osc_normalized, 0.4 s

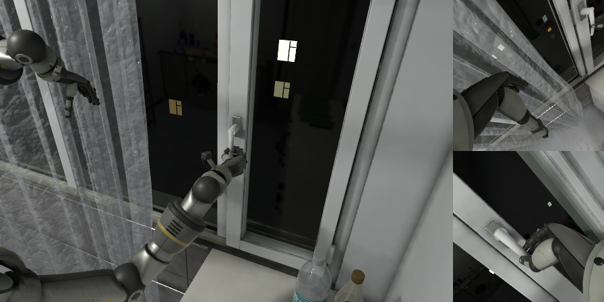R 705 -397 1364, 85 53 -2, 53 -85 4, 9, tips 13 27 104, 17 48 105, 3 48 106, -10 48 102, -23 44 92. L 496 -42 1519, 0 0 -100, -100 0 0, 81, tips 13 10 103, 18 -89 104, 3 -89 105, -11 -90 102, -24 -88 86. Camera -76 -704 1849, 80 33 -50, 39 -92 2

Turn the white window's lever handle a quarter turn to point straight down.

[0.000, 0.030, 0.001, 0.143, 0.006, -0.001, 1.00, 0.001, -0.007, 0.006, 0.000, 0.000, 0.000, 0.000, 0.000, 0.000, 0.000, 0.000, 0.000, 0.000, 0.000, 0.000, 0.000, 0.000, 0.000, 0.000, 0.000, 0.000, -1.00, 0.000, 0.000, 0.000, 0.000, 0.000, 0.000, 0.000, 0.000, 0.000, 0.000, 0.000, 0.000, 0.000, 0.000, 0.000]
